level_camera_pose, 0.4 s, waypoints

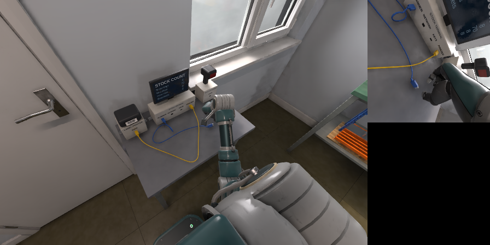R 153 601 497, 38 92 10, -61 17 78, 14, tips 15 27 124, 15 67 126, 6 43 74, -10 41 66, -22 40 59. Base. Head -33 52. Camera 673, 0 79 61, 100 0 0
R538650374538592510439517578014t500500500i500500500m500500500r500500500l500500500 B500500500 E500500

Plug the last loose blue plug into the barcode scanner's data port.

R539653374527596506447510584014m500500499l500500499
